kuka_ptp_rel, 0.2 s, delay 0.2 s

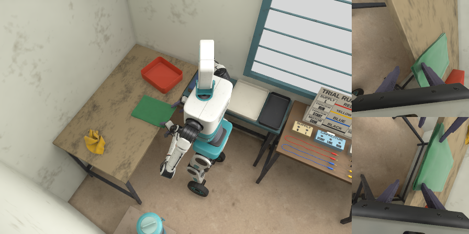R joints 58 45 -123 131 -12 -73 11, 347 -126 789, 64 21 -74, 70 23 68, 77. L joints 12 39 -73 128 -16 -73 -25, 348 75 790, 65 -21 -73, 70 -22 68, 76. Torso joints 403. Base. Camera -273 875 2596, 28 -44 -85, -88 -47 -4

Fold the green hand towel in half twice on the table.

R: PTP_REL {A1 -0.12, A2 0.01, A3 -0.05, A4 0.00, A5 -0.15, A6 -0.04, A7 0.04}
R: GRIP(76.0)
L: GRIP(75.7)
